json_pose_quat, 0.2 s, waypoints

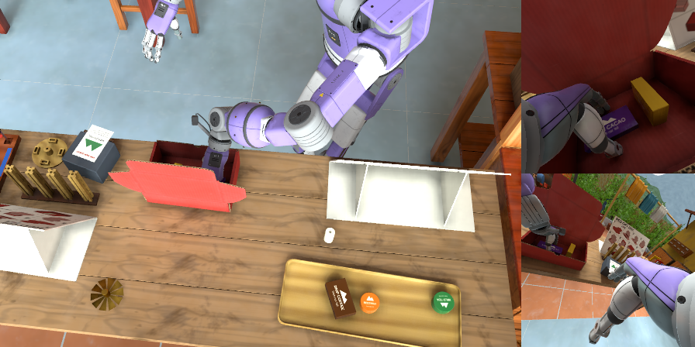R 430 -294 1007, 9 3 -100, 94 33 9, 96, tips 15 -12 123, 21 104 125, 4 106 125, -12 106 121. L 557 42 801, 14 -15 -98, -72 -69 0, 72, tips 15 -3 125, 21 -90 126, 4 -90 125, -12 -90 122. Base. Camera 855 716 2142, -29 -39 -88, -78 62 -2
{"right": {"position": [0.430, -0.294, 1.007], "rotation": [0.028, 0.579, 0.814, 0.037], "gripper": 0.096, "thumb": [0.015, -0.012, 0.123], "index": [0.021, 0.104, 0.125], "middle": [0.004, 0.106, 0.125], "ring": [-0.012, 0.106, 0.121]}, "left": {"position": [0.557, 0.042, 0.801], "rotation": [0.039, 0.915, -0.390, 0.096], "gripper": 0.072, "thumb": [0.015, -0.003, 0.125], "index": [0.021, -0.090, 0.126], "middle": [0.004, -0.090, 0.125], "ring": [-0.012, -0.090, 0.122]}, "base": [0.000, 0.000, 0.000]}

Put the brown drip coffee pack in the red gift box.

{"right": {"index": [0.021, 0.106, 0.125], "middle": [0.004, 0.107, 0.125], "ring": [-0.012, 0.107, 0.121]}, "left": {"position": [0.557, 0.043, 0.824], "rotation": [0.036, 0.914, -0.391, 0.098], "thumb": [0.015, -0.003, 0.124], "index": [0.021, -0.091, 0.126]}}
